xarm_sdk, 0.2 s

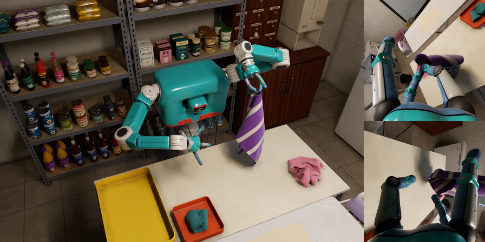R 436 -106 206, -26 76 -60, 70 57 42, 50, tips 0 -32 123, 92 0 112, 0 32 123, -97 0 108. L 455 160 481, 76 0 -65, -1 -100 0, 0, tips 0 2 123, 75 0 122, 0 -7 124, -75 0 122. Base. Camera 1437 -592 1307, -72 27 -64, 37 93 -2
right.set_servo_cartesian([435.6, -106.4, 206.4, 145.0, -43.3, 154.9])
right.set_gripper_position(335)
right.move_thumb(0.0, -31.5, 123.5)
right.move_index(91.9, 0.0, 112.3)
right.move_middle(0.0, 31.5, 123.3)
right.move_ring(-96.7, 0.0, 108.1)
left.set_servo_cartesian([454.8, 160.4, 481.4, -180.0, -49.6, -0.4])
left.set_gripper_position(0)
left.move_thumb(0.0, 1.9, 122.9)
left.move_index(75.2, 0.0, 122.0)
left.move_middle(0.0, -6.7, 123.5)
left.move_ring(-75.1, 0.0, 121.7)
base.move(0.0, 0.0, 0.0)

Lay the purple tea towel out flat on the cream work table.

right.set_servo_cartesian([432.7, -100.3, 211.7, 139.6, -50.6, 153.6])
right.set_gripper_position(337)
right.move_index(95.8, 0.0, 108.4)
right.move_middle(0.0, 31.8, 123.4)
right.move_ring(-97.1, 0.0, 108.4)
left.set_servo_cartesian([455.0, 160.1, 486.5, -179.9, -50.3, -0.4])
left.set_gripper_position(4)
left.move_thumb(0.0, -20.1, 105.9)
left.move_index(76.0, 0.0, 121.6)
left.move_middle(0.0, 24.7, 97.5)
left.move_ring(-75.5, 0.0, 121.6)
base.move(-0.1, 0.0, 0.0)
